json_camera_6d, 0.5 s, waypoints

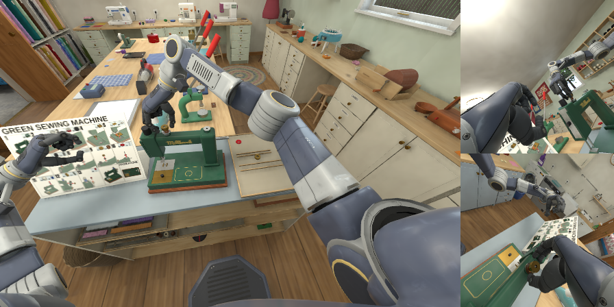R -232 -94 537, 0 65 76, -92 29 -25, 34, tips 15 22 124, 24 71 125, 6 72 126, -10 40 66, -22 39 60. L -451 -22 474, 68 -20 71, -29 81 51, 12, tips 17 -28 106, 17 -66 108, 6 -43 74, -10 -40 66, -21 -39 59. Base. Head -11 50. Camera 623, 0 -64 -77
{"right": {"position": [-0.232, -0.094, 0.537], "rotation": [0.382, 0.706, -0.597, -0.924, 0.290, -0.250], "gripper": 0.034, "thumb": [0.015, 0.022, 0.124], "index": [0.024, 0.071, 0.125], "middle": [0.006, 0.072, 0.126], "ring": [-0.010, 0.040, 0.066], "little": [-0.022, 0.039, 0.060]}, "left": {"position": [-0.451, -0.022, 0.474], "rotation": [0.673, 0.553, -0.491, -0.291, 0.809, 0.511], "gripper": 0.012, "thumb": [0.017, -0.028, 0.106], "index": [0.017, -0.066, 0.108], "middle": [0.006, -0.043, 0.074], "ring": [-0.010, -0.040, 0.066], "little": [-0.021, -0.039, 0.059]}, "base": [0.000, 0.000, 0.000], "head": [-0.200, 0.869]}

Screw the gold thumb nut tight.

{"right": {"position": [-0.232, -0.095, 0.537], "rotation": [0.397, 0.700, -0.593, -0.918, 0.302, -0.258], "gripper": 0.024, "thumb": [0.015, 0.027, 0.124], "index": [0.024, 0.066, 0.125], "middle": [0.006, 0.066, 0.126], "ring": [-0.010, 0.040, 0.066], "little": [-0.021, 0.039, 0.059]}, "left": {"position": [-0.450, -0.022, 0.474], "rotation": [0.673, 0.553, -0.491, -0.291, 0.809, 0.511], "gripper": 0.012, "thumb": [0.017, -0.028, 0.106], "index": [0.017, -0.066, 0.108], "middle": [0.006, -0.044, 0.073], "ring": [-0.010, -0.040, 0.066], "little": [-0.021, -0.039, 0.059]}, "base": [0.000, 0.000, -0.001], "head": [-0.199, 0.869]}
